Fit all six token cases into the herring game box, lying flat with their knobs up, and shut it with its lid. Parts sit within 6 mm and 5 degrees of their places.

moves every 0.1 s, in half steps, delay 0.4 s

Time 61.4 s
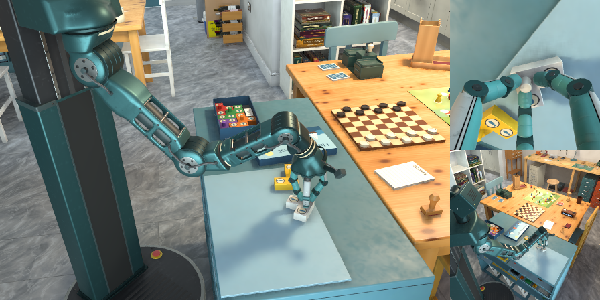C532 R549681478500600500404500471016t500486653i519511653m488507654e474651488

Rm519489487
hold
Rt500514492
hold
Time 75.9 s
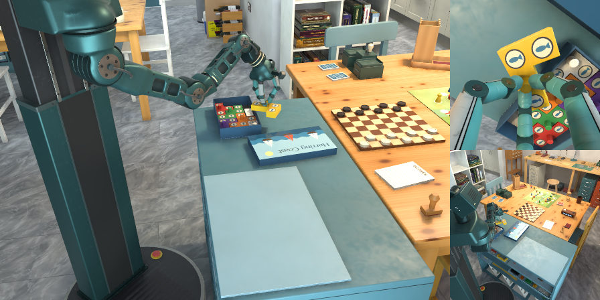C532 R530667609510599502404510474009t500488651i512507652m490506652e467634556

R435500576501468499500m531484476
R452506554501476499500m531484476
R471514530501486501500m531484476
R485514511501494501500m531484476
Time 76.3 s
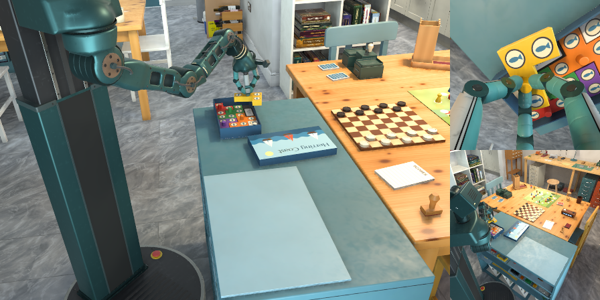C532 R514667632509599505417510445009t500488651i512507652m490506652e460629565

Rm531484476
Rm531484476
R500500500m531484476
Rm531484476
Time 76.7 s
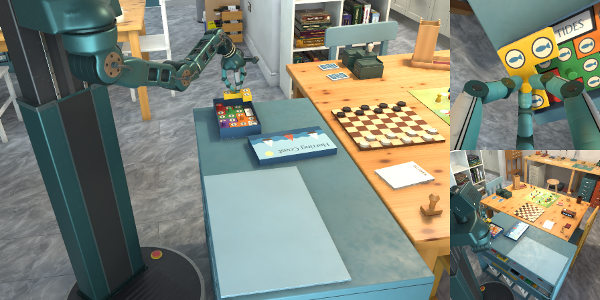C532 R505669642508599506427510433009t500488651i512507652m490506652e456625570

Rm531484476
R500500500499498501500m531484476
R499502501493498505500m531484476
R499508501493498505500m531484476
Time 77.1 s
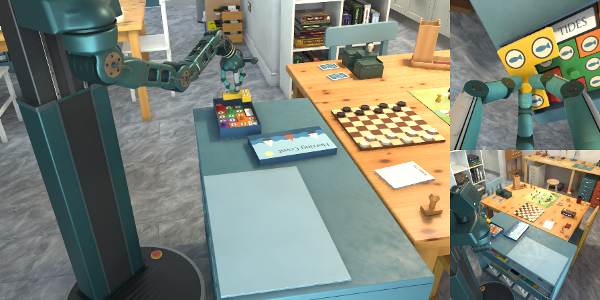C532 R505670642508599507427510433009t500488651i512507652m490506652e455626570

R500514500496500502500m531484476
R501522501m531484476
R506524508m531484476
R508526509m531484476
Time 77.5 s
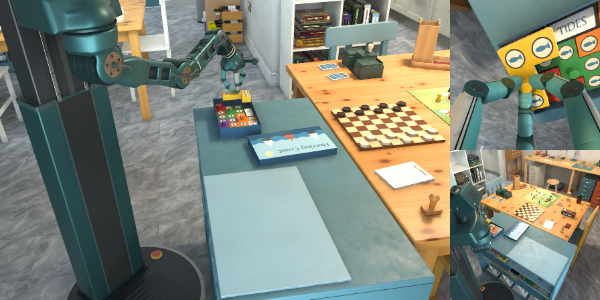C532 R505670643506600504427507432009t500488651i512507652m490506652e456624571

R504522504m531484476
R501514501m531484476
R500508500m531484476
Rm531484476
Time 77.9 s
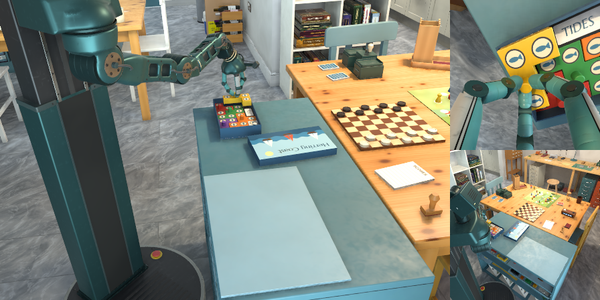C532 R505675643505600503427506432009t500488651i512507652m490506652e457620572

Rm531485476
Rm531485476
R501502501m531485476
R501508501501498501500m531485476
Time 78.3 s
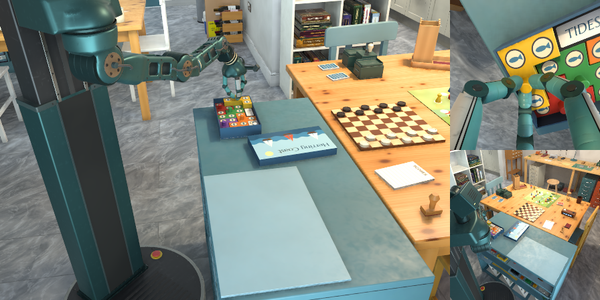C532 R506678644505600503427506432009t500488651i512507652m490506652e457619573

R500510500m531485476
R497510497m531485476
R497506497i469482474m531485476
Rm531485476
R499500499m531485476
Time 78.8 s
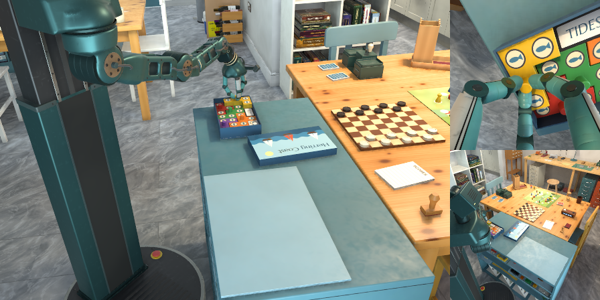C532 R506678644505600503428506431009t500488651i512507652m490506652e458618573

Rm531485476
Rt501522486m531485476
R500500500m531485476
Rm531485476
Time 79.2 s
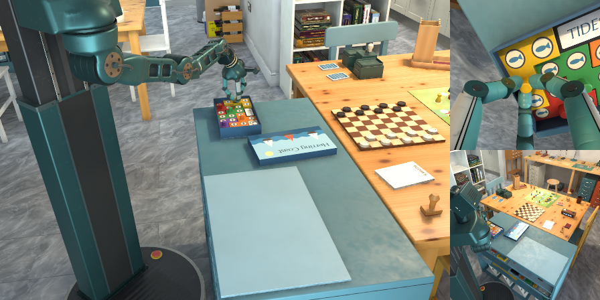C532 R505680643505600504428506431009t500488651i512507652m490506652e457620572

Rm531485476
Rt500512494i483490490m517492490
Rt500501500i499500500m501500500
Rt500499500i501500500m499500500
Rt500499500i501501500m499501500
Rt500498499i501501499m499501499
hold
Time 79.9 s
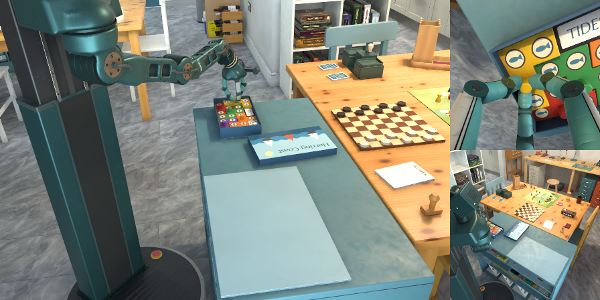C532 R505680643505600503428506431009t500488651i512507652m490506652e457620572

Rt500498499m499501499
hold
R500490500t500493500i504503500m494504500
R501470499t500484501i510505500m489506500
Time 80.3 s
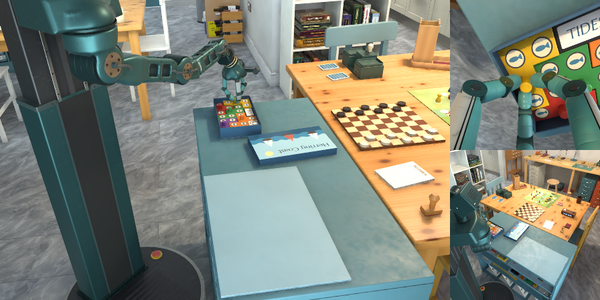C532 R505680643505600503428506431014t500485652i515509653m487507653e457620572

R516462485501504499500t500476501i514508501m485509501
R539468459501508499500t500480501i516509501m483510501
R561482437501514499500t500484501i517510501m483510501
R579490420503518497500t500486501i517510500m483510500
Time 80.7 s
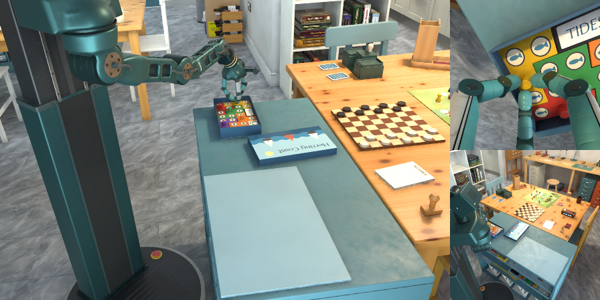C532 R505680643505600503428506431018t500483651i516509652m486508652e457621572

R587492414505520494500t500484501i517510500m483510500
R588488410505520491500t500483500i517510500m483510500
R587486408506520490500t500482500i517510500m484509500
R584488406506522490500t500483499i516509499m484509499
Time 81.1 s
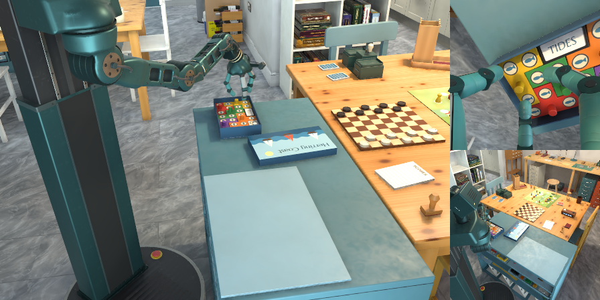C532 R513673636506600504424508435061t500458652i532519653m468519653e460626567

R582488402506522487500t500484500i516509499m484509499
R579484399506520487500t500485500i515509499m484509499
R573484394505520488500
R567486388503522487500t500493500
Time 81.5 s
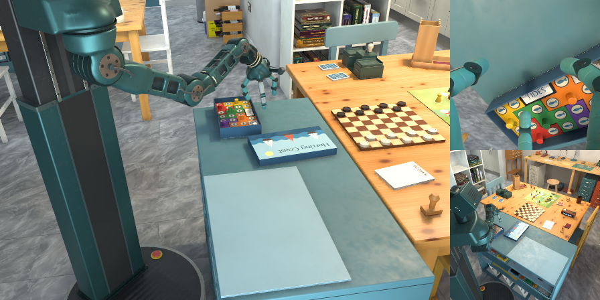C532 R532670617513599508416515448106t500438653i553530653m448530653e467634556

R557488387502522489500t500496499
R548490385502520491500t500499499
R536500396502518494500
R525518418501516496500
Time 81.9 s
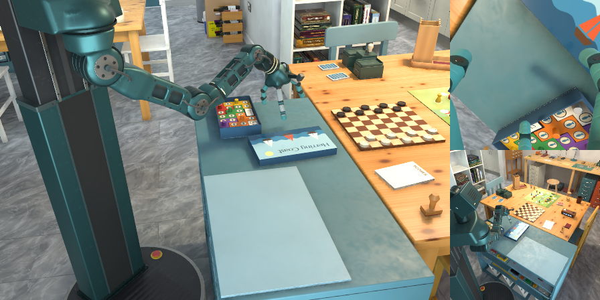C532 R549667595523597510411525463148t500419653i572541652m428541652e472640545

R514532448499510499500
R506536478499504499500
R500528494
R500514500
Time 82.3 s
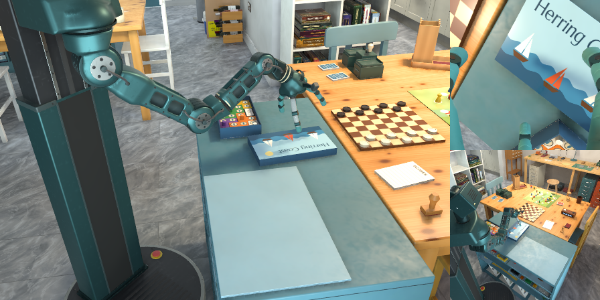C532 R560666571531595508408532477148t500416652i573542652m427542652e474645534

R500504500
hold
hold
Rt500498500i501501500m499501500
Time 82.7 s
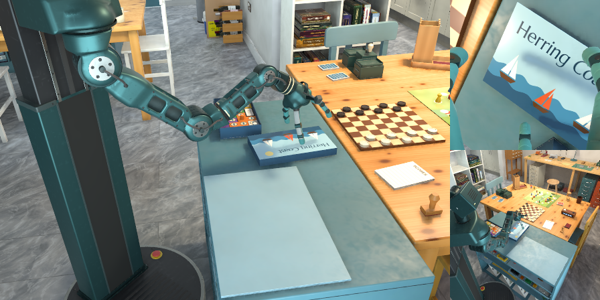C532 R562672564532594507407533481148t500416652i573542652m427542652e472648530

Rt500492496i507504496m493504496
Rt500483490i514508491m486508491
Rt500479486i519511487m481511487
Rt500483487i516509488m484509488
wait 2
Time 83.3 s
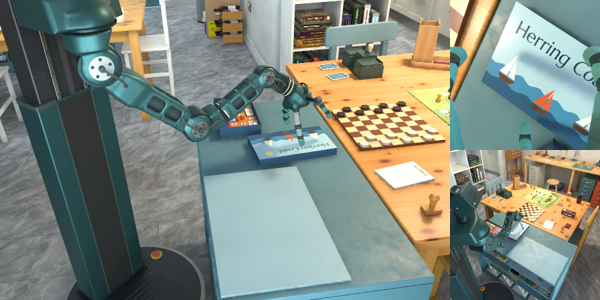C532 R562673564532594507407533481148t500414651i575543652m425543651e472648530

Rt500500499
hold
R501510499
R503528497
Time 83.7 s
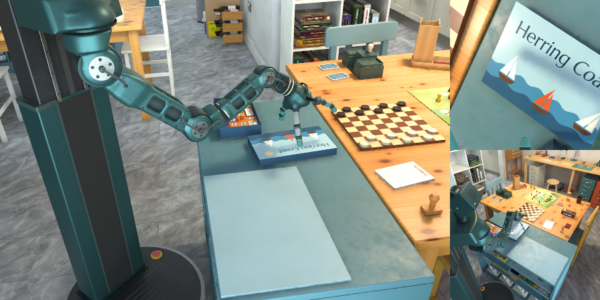C532 R562673564532594507407533481148t500392636i593554639m407554638e472648530

R501544496
R501550499
R500546500
R499536499
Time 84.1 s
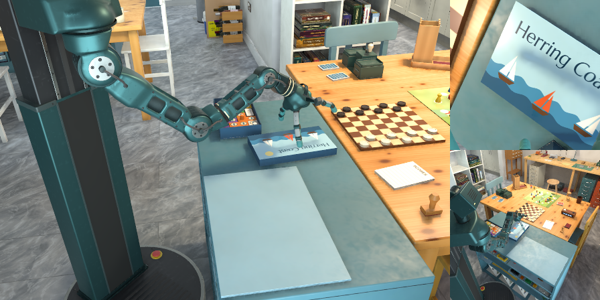C532 R562674564532594507407533481148t500392635i595555637m406554638e472648530

R499522499t500505505i494497503m506497503
R499510499t500511509i489494507m511494507
R500504500t500511509i489494508m511494508
R500502500t500511508i499500501m499501499
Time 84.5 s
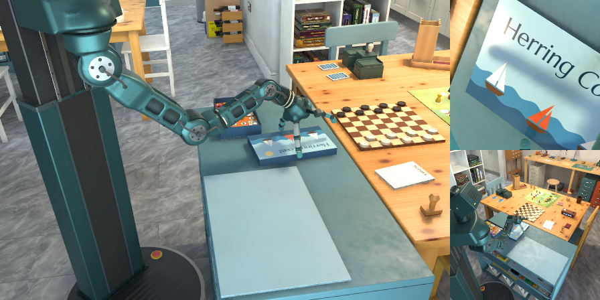C532 R563684564532595506407532481148t500392635i595555637m406554638e470650529

Rt500498499i498499501m502499501
Rt500503500i489494506m511494506
Rt500510503i478487511m523487511
Rt500519506i469482512m531482513
